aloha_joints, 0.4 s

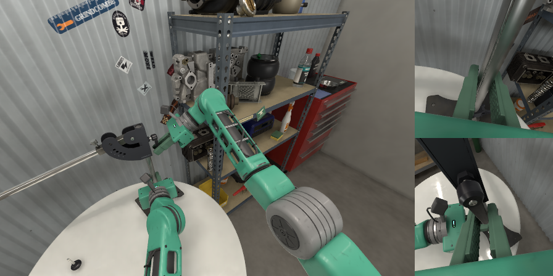R joints 14 42 52 14 94 -117 149, 687 -204 243, 29 77 -57, 93 -36 0, 14. L joints -36 25 35 38 131 34 33, 712 -187 117, 92 -28 -26, -29 -96 0, 17. Torso joints 299. Base. Camera 264 -58 620, 58 -53 -61, -67 -74 0
[-0.627, 0.433, 0.602, 0.664, 2.294, 0.592, 0.571, 0.17, 0.245, 0.734, 0.915, 0.250, 1.645, -2.044, 2.595, 0.13, 0.299, 0.000, 0.000, 0.000]

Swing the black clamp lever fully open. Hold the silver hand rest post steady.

[-0.625, 0.428, 0.617, 0.642, 2.285, 0.578, 0.589, 0.00, 0.245, 0.571, 0.951, 0.435, 1.553, -1.857, 2.318, 0.00, 0.303, 0.000, 0.000, 0.000]
